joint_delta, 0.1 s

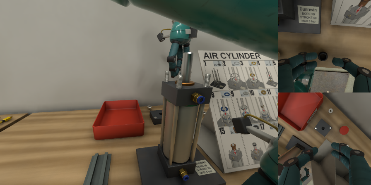R joints 100 53 -80 74 -78 91 -88, 546 -197 201, 0 -1 -100, 66 -76 1, 34, tips 0 -26 145, 12 25 147, -12 25 146. L joints 106 -6 -92 79 -85 70 16, 259 -215 19, 1 0 -100, 2 -100 0, 33, tips 0 26 129, 12 -24 131, -12 -25 131. Torso joints 488. Base. Head -9 17. Camera 200 -14 241, 94 -14 -30, -15 -99 0

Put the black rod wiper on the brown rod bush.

R500500500500500500500501t500499501i500500500m500500500 L491495491496498497498499t500500500i500500500m500500500 B500500500 E500500
